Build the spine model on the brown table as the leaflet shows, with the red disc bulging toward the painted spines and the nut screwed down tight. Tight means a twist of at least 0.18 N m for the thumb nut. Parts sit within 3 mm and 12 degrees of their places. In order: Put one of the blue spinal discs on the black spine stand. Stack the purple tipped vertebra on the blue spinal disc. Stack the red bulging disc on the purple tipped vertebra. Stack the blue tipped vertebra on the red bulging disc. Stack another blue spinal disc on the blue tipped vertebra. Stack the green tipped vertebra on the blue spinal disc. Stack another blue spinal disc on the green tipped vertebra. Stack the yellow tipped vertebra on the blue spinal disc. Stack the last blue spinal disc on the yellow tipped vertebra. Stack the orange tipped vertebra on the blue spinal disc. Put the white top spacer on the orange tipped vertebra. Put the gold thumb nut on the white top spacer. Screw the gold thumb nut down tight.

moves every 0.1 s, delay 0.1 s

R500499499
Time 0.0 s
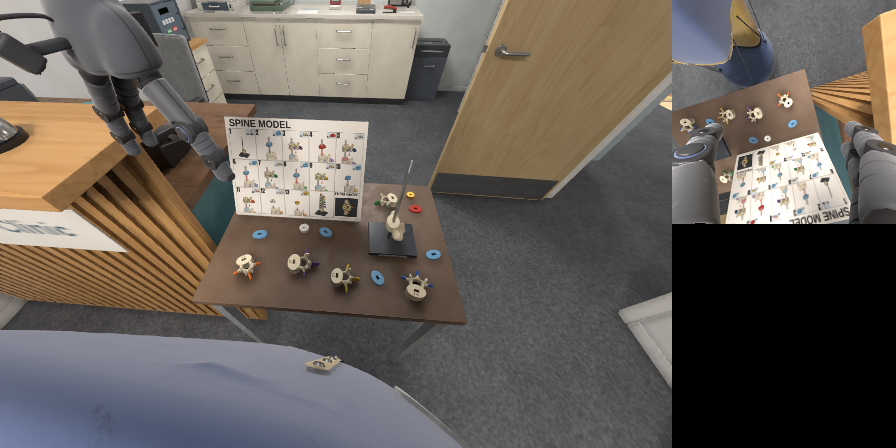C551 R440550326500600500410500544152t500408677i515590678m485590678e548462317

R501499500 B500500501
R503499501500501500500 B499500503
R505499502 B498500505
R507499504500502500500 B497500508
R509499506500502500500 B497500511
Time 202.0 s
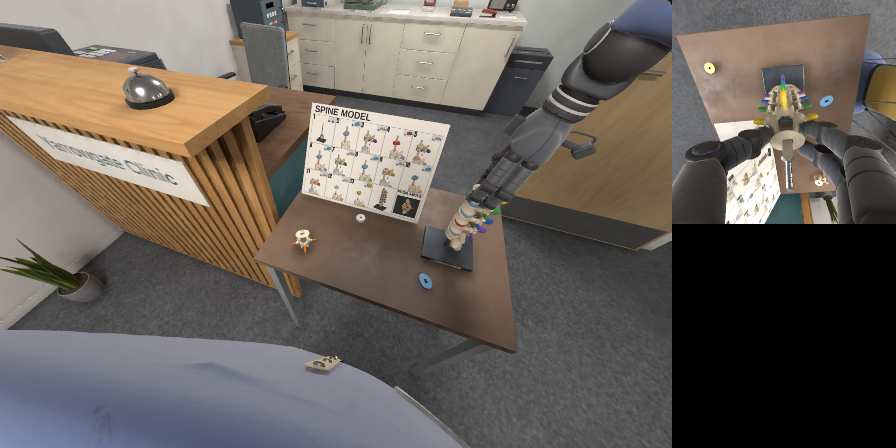C551 R582585343483598508450498413033t500473676i515528678m485528678e661472251

R498499499
hold
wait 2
Rt500508499i500494499m500495499
Rt500496503i500509504m500510504
Rt500466507i500535506m500535506
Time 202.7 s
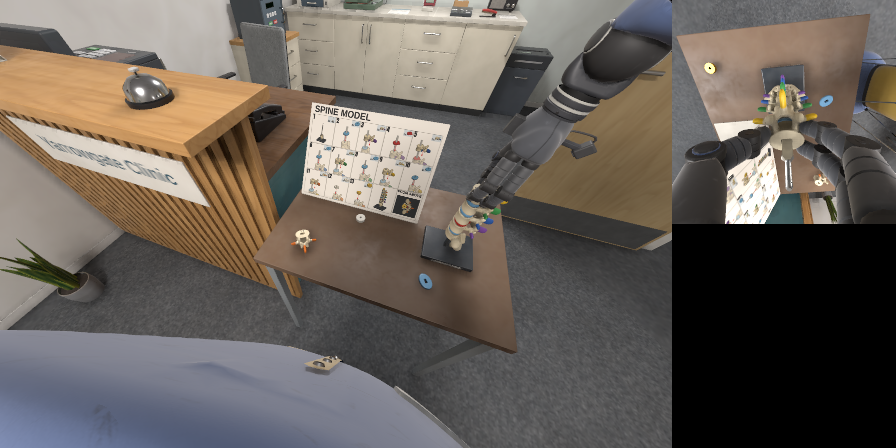C551 R582585343483598508450498413033t500472677i515528678m485528678e661471251

Rt500446503i500548503m500549503
Rt500445496i500545498m500545498
Rt500467493i500531494m500531494
Ri500518495m500517495
Rt500495498
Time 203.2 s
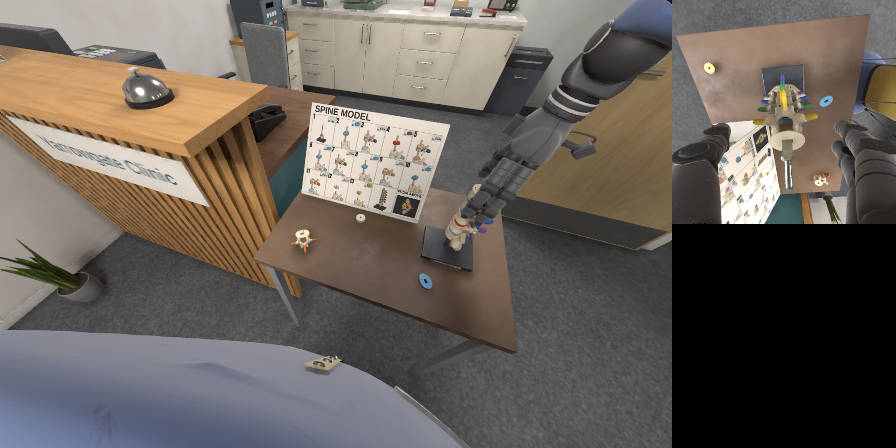C551 R582585343483598507450498413152t500410678i515587679m485587679e661472251

hold
R499497500t500506500i500493500m500493500
R498494500t500512500i500488500m500488500
R498489500500501499500t500511500i500489500m500489500
R498484500500502498500t500509499i500490499m500490499
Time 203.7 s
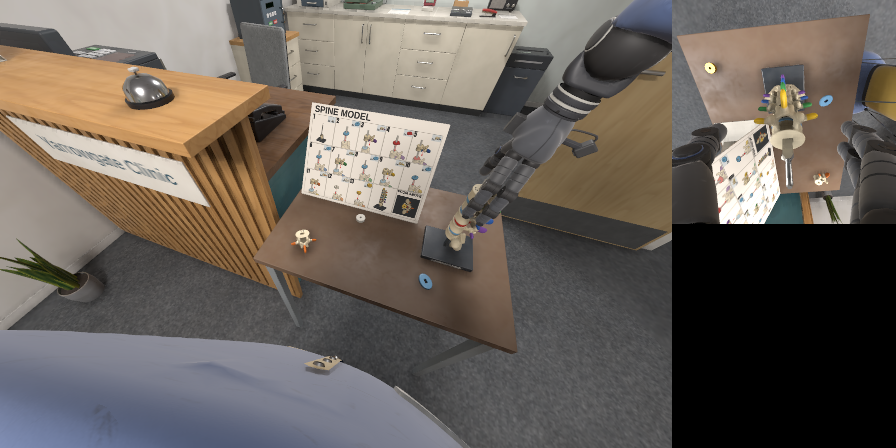C551 R582583343484598508450498414137t500419677i515579679m485579679e660470251

R498479499500502498500t500507499i500490499m500489499
R498475499500503498500t500506499i500490499m500489499
R497472498499505497500t500506500i500489500m500488500e489483493
R495472496498506497500t500507500i500488500m500487500e487481493
R492474492499508497500t500508500i500487500m500487500
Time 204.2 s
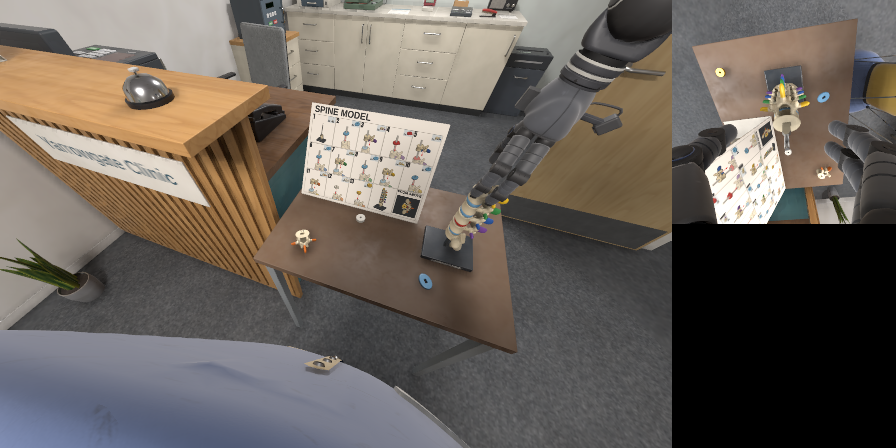C551 R581571342488599508444500417113t500429677i515564678m485563678e655462247

R489477488499511498500t500509500i500488500m500487500
R486480485498512498500t500509500i500488499m500487497
R483482482498513498500t500509500i500488494m500488492
R482486481498514498500t500509500i500488489m500487485
R482492480498515499500t500510500i500487484m500488486e493491496
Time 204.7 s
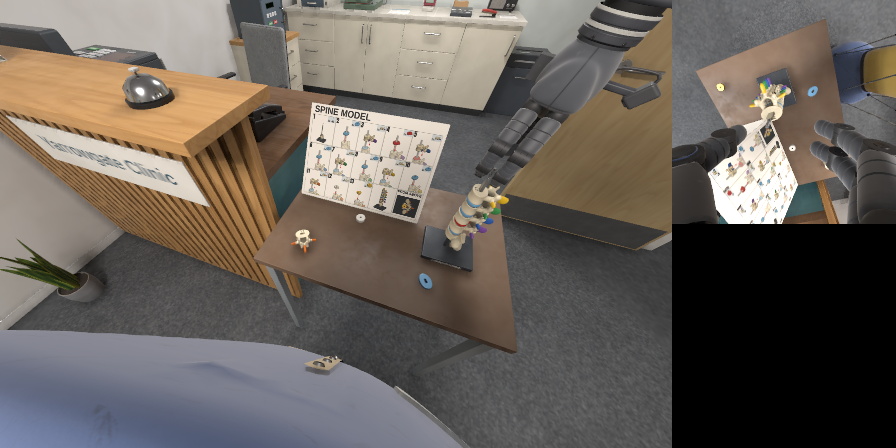C551 R575560335493599508427501431078t500442677i515544674m485542672e650456243

R482499480498515499500t500510498i500489488m500489491
R482507480498513499500t500512491i500491494m500497497
R483513481497512499500t500512486i500497498m500497499
R485517483497511499500t500512485i500497499m500498499
R486520484498509499500t500510490e500504509
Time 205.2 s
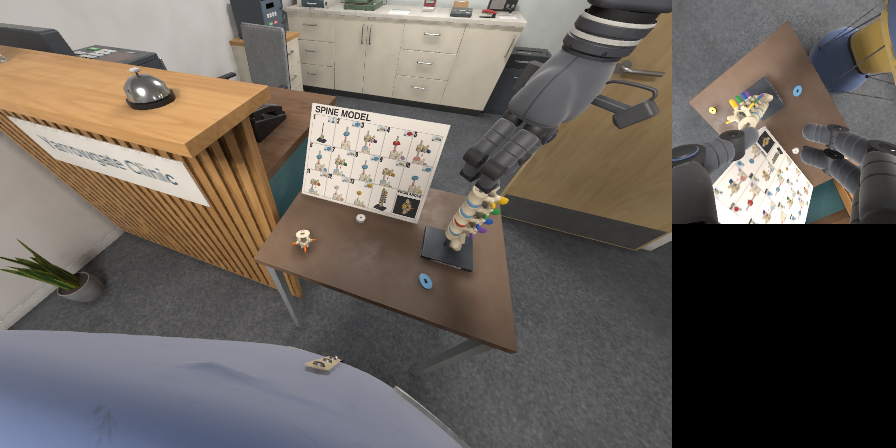C551 R566564324498600505412501452047t500461666i515530660m485531661e647454247

R487521486498508500500t500506498e501505510
R488522487498508500500t500502504i500494498m500494498e502507512
R490523488499508500500t500496502i500499500m500499500e503508514
R493524489499507500500t500500498i500501501e504510514
R495525491499506500500t500503496e504511515
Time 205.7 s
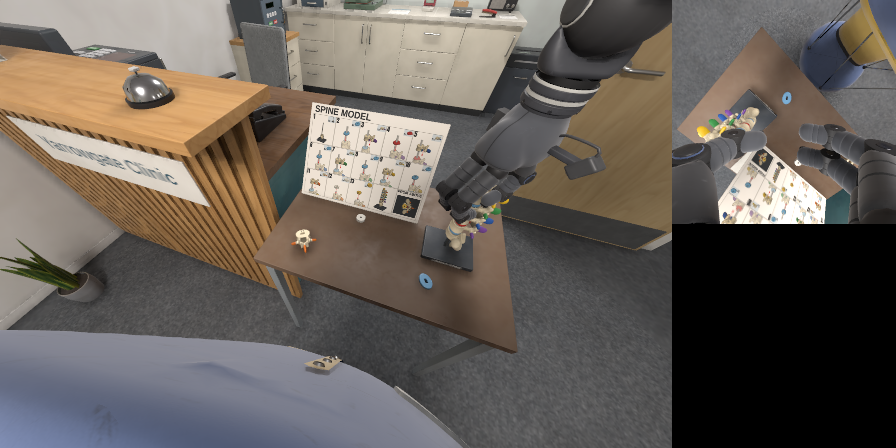C551 R561578317500600503405500468038t500466661i515527660m485527659e647456254

R496526494499505500500e504512516
R497526497499504500500e504514517
R499527499499503500500t500501500e504515518
R499527499499503500500e505515518
R499526499500503500500e504515518
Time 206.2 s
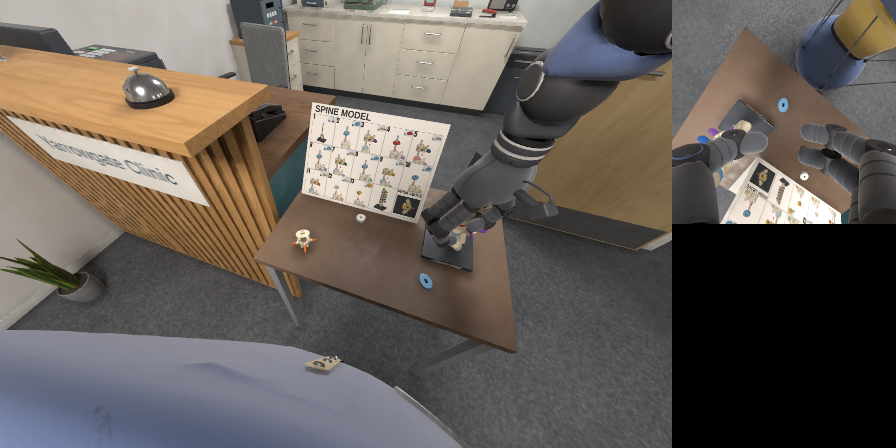C551 R560591315500600501403500475036t500470658i515528660m485528660e647462265

R499527498500503500500e504516518
R498526498500502500500
R498526499500502500500
R499527499
R498526499e502517517
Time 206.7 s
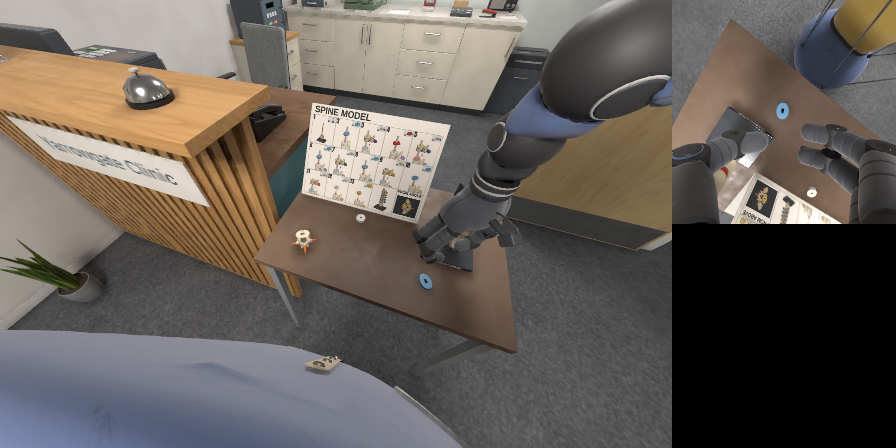C551 R560609315500600500402500480035t500470659i515528660m485528660e648472276

R498526499501501500500e500516517
R499527499
R500527499
R501526500
R501524500
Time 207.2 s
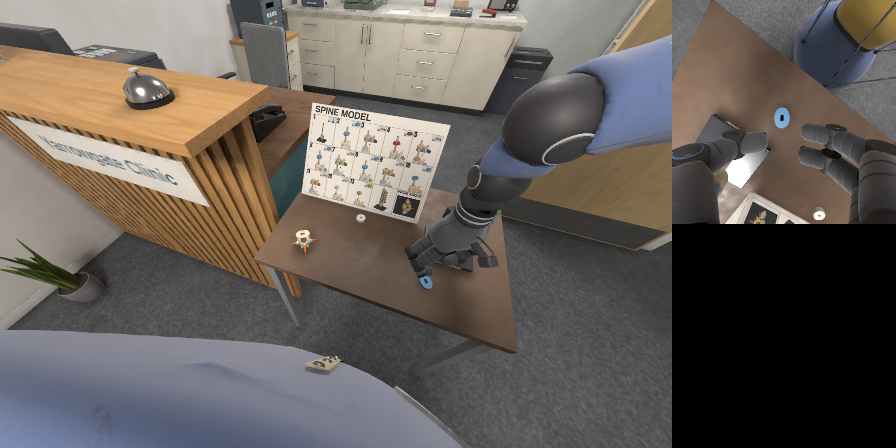C551 R560624315500600500402500481035t500470659i515528660m485528660e648482286

R501520500e502516510
R501515500
R501510500
R500506500
R499502500
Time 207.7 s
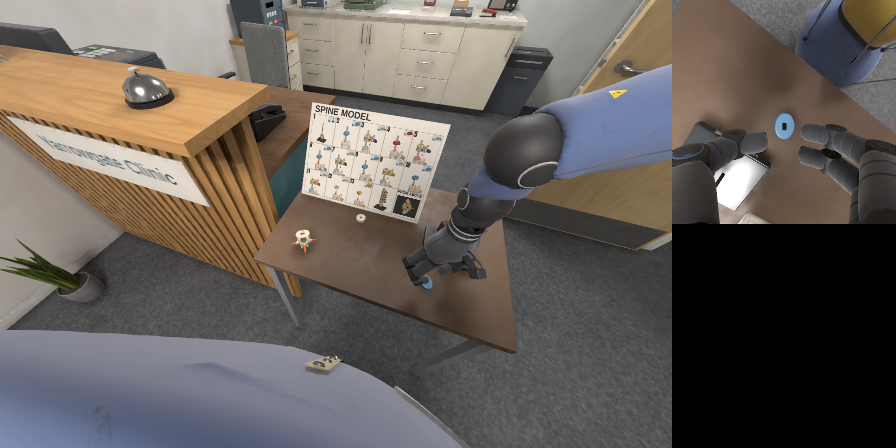C551 R561632315500600500402500481035t500470659i515528660m485528660e649488290

R498500499
hold
R499499499
hold
hold
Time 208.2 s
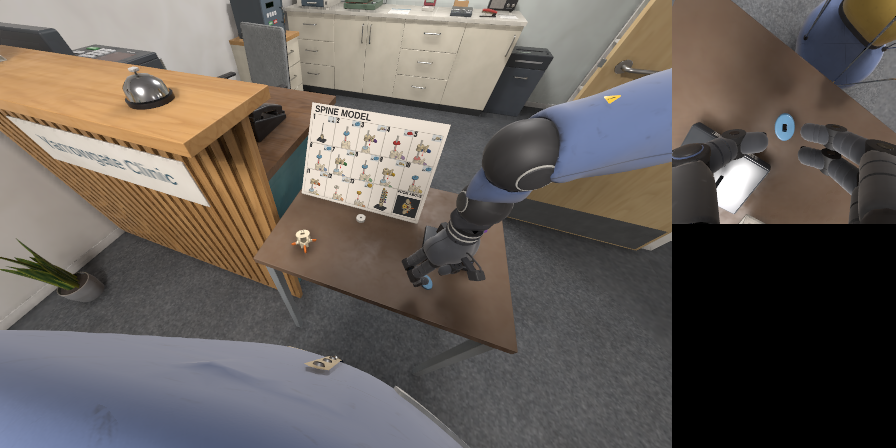C551 R561632315500600500402500480035t500470659i515528660m485528660e649488291

hold
R499503499
R499506499
R499510499
R498513499
R498515499
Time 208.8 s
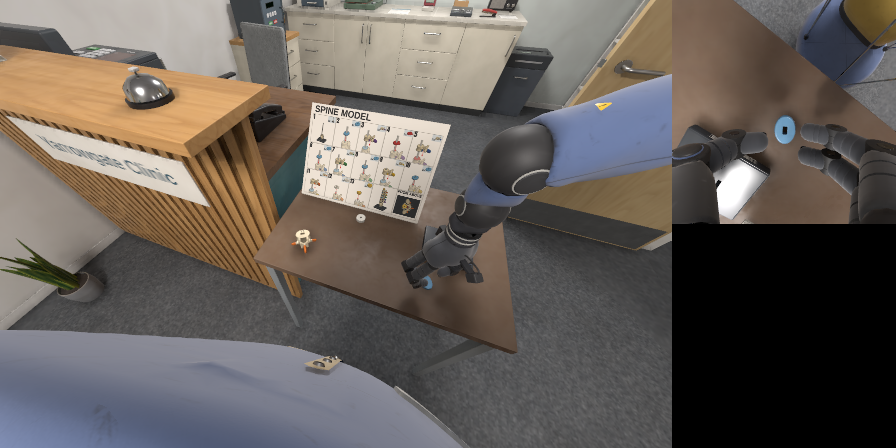C551 R561637314500600500402500481035t500470659i515528660m485528660e649492293

R498514500
R498511500e499508506
R499507500500500499500e499505505
R499503500e501505502
Re503503499
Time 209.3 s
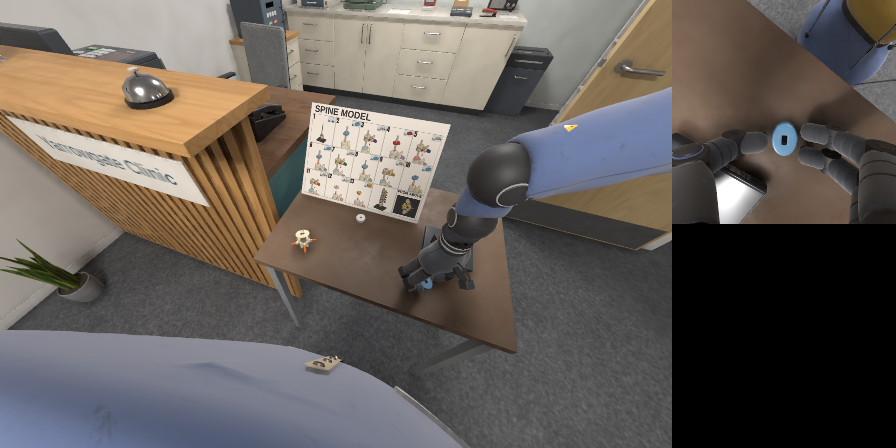C551 R561643314500600500402500480035t500470659i515528660m485528660e648496297

R499499499
hold
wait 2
R499500500
hold
hold
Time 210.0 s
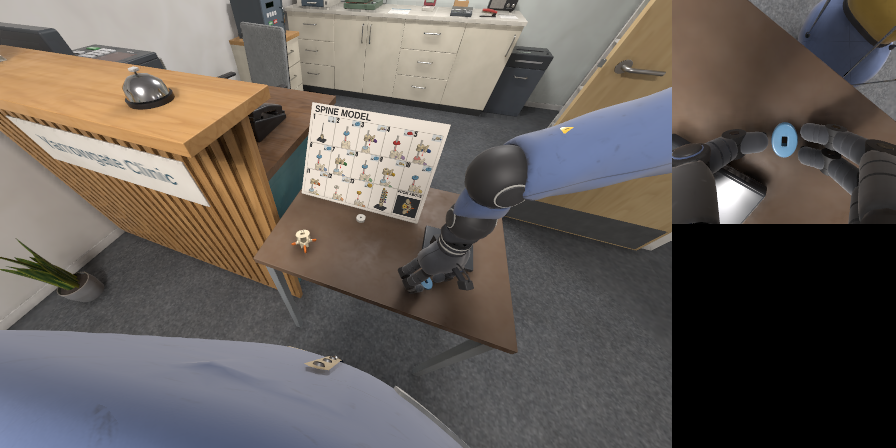C551 R561643314500600500402500481035t500470659i515528660m485528660e648496298

R499500499
hold
hold
R498500500
hold
hold
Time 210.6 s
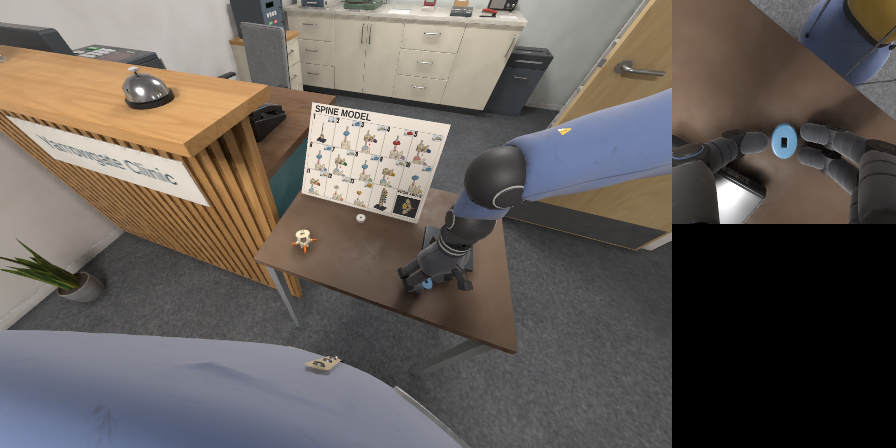C551 R561643314500600500402500481035t500470659i515528660m485528660e647497298

hold
Rt500505500i500495500m500496500
hold
Rm500495500
Rt500503500i500495500m500496500
Rt500498500m500499500
R499500499i500501500
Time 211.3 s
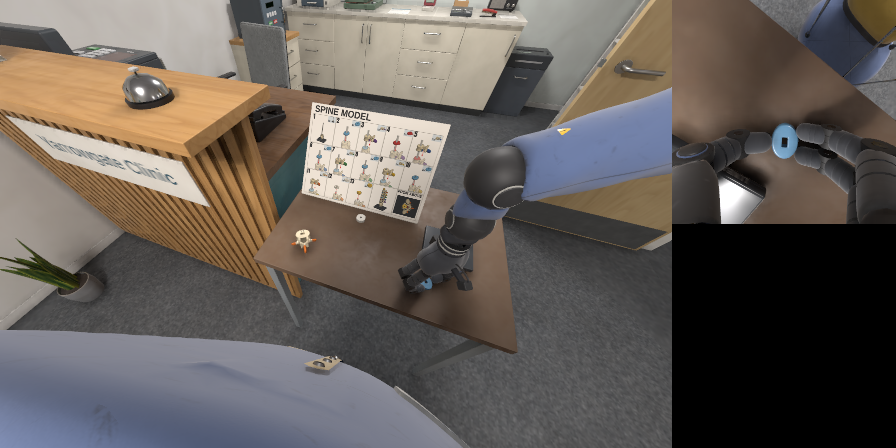C551 R561643314500600500402500481026t500475659i515522660m485523660e647497298

Rt500501499i500500499m500499500
Rt500503499
Ri500499500
Rt500503499i500498500m500497500
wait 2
Ri500498499
hold
Rt500503499
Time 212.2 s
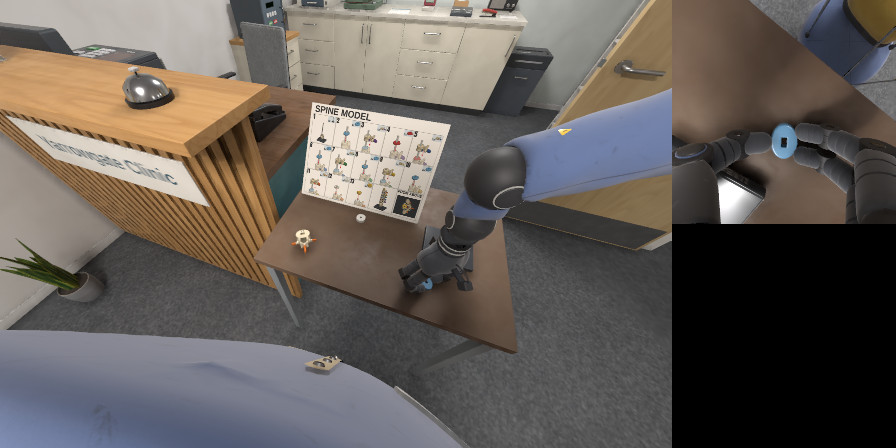C551 R561643314500600500402500481025t500475658i515522659m485522660e648497298

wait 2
R499498500
R499497500
R499495500
R499493499
R499491499
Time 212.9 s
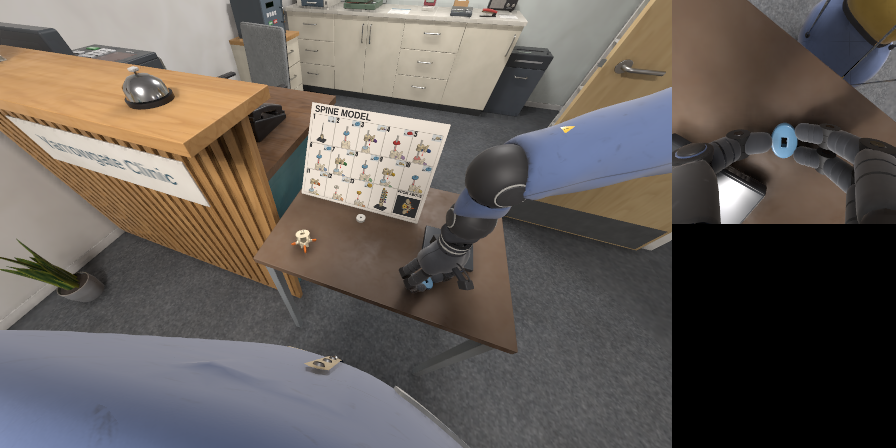C551 R561642314500600500402500481025t500475658i515522659m485522660e648495297

R499490499
R499490500m500497498
R498491500
R498493500
R499494500
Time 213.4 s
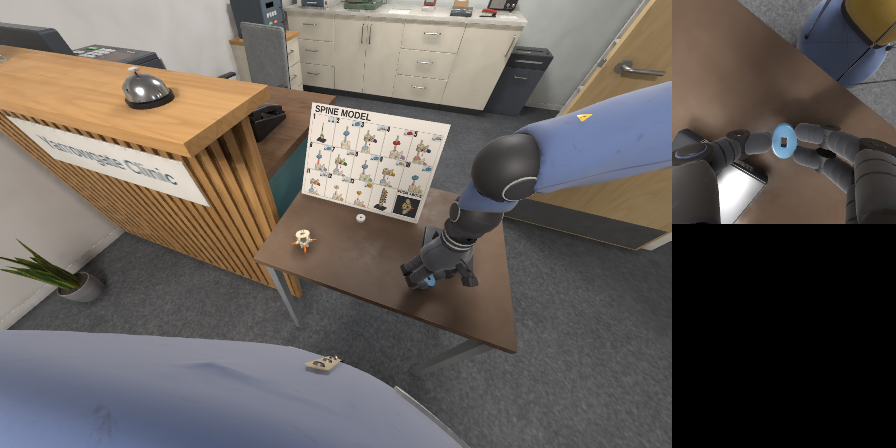C551 R561637314500600500402500481025t500475658i515522659m485522660e648492295

hold
hold
hold
hold
R499494499
R499489499500501500500
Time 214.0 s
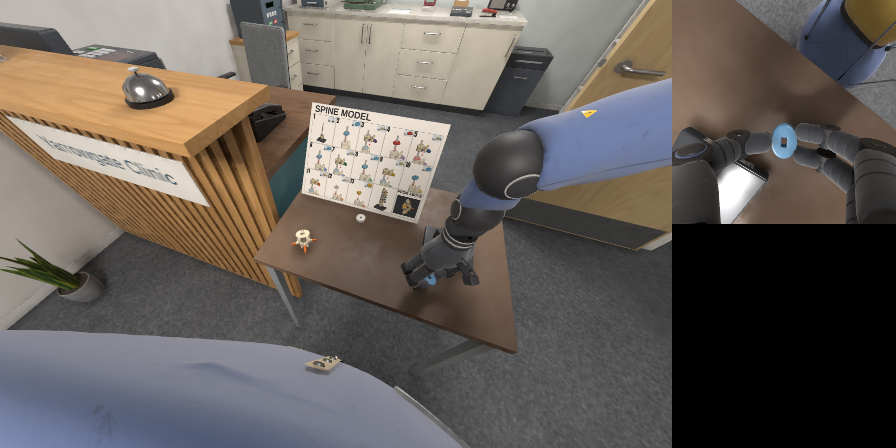C551 R561635314500600500402500481025t500475658i515522659m485522660e648491294

R499483500500502500500e503488488
R499479501500503500500e502484485
R499473501500504500500e503481481
R499469500500505500500e504480479
R499467499499505500500e504480478
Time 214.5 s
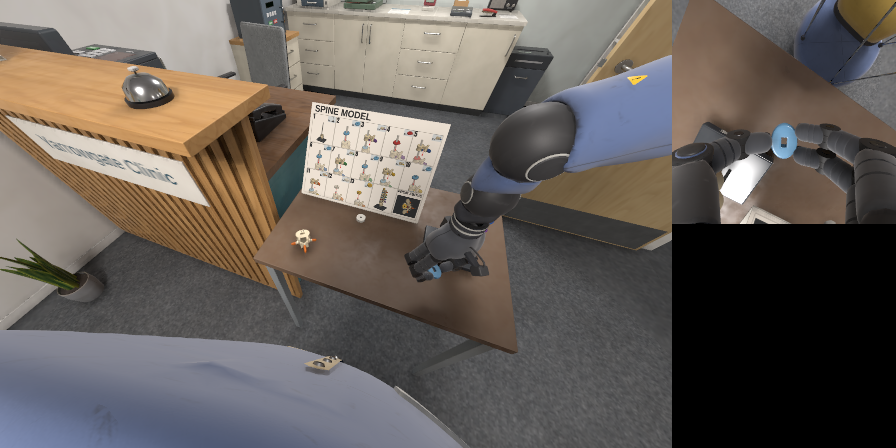C551 R561622314500600500401500488025t500475658i515522659m485522660e648481285

R499467500499505500500e503481477
R498466501500505500500e502481476
R498466501500505500500e502481476
R498467501500505500500e501483478
R499468502499505500500e501485479
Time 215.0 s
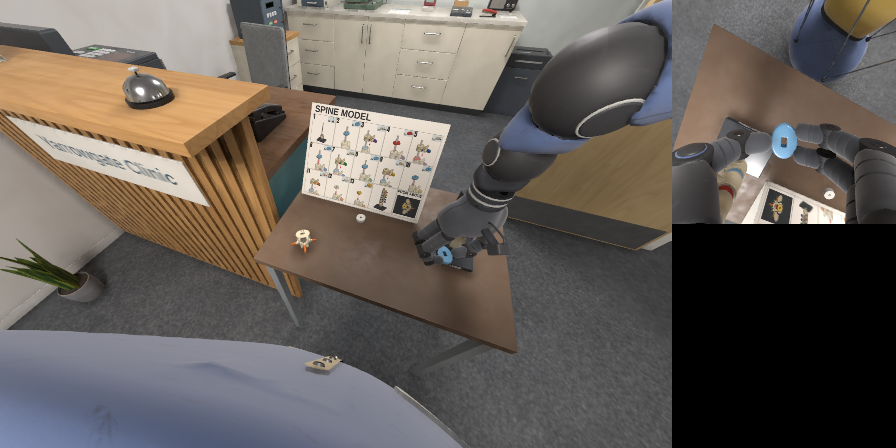C551 R561604315500600501400500498025t500475658i515522659m485522660e648470273

R500467503499506500500e501486478
R500467503500506500500e501486478
R500468502500506500500e501487479
R500468503499506500500e500488480
R501469503499507500500
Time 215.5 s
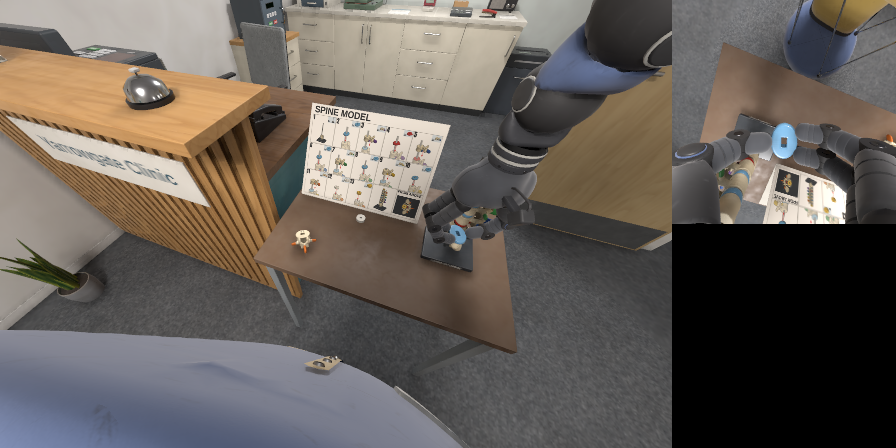C551 R562589317500600500400499508025t500475658i515522659m485522660e647461261

R502469503500507499500
R503468505500506499500
R505468508500505500500e499490482
R507470511499505500500e498491484
R508472513499506500500e498493488
